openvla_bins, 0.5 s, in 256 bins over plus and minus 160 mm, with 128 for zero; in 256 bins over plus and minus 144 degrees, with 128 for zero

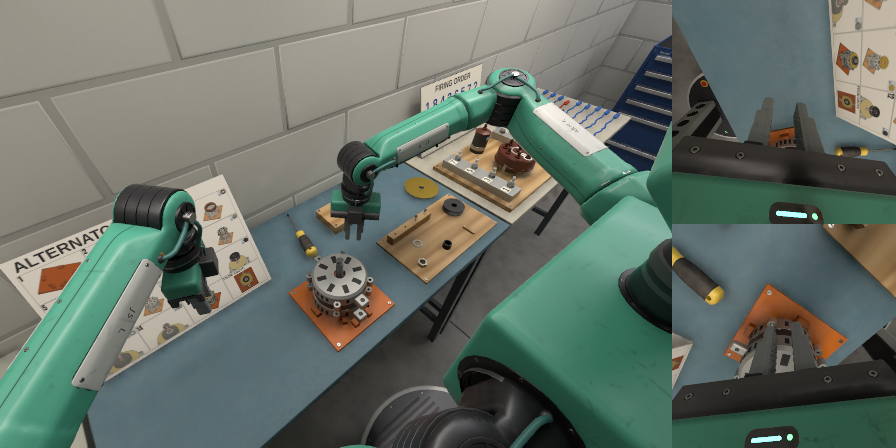R 43 26 782, -2 72 70, 100 7 -5, 17. L -233 133 549, -1 71 71, -28 -68 67, 24. Base. Camera 700, 1 -70 -71

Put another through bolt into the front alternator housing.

212 91 177 128 128 128 46 128 128 128 128 128 128 55 128 128 128
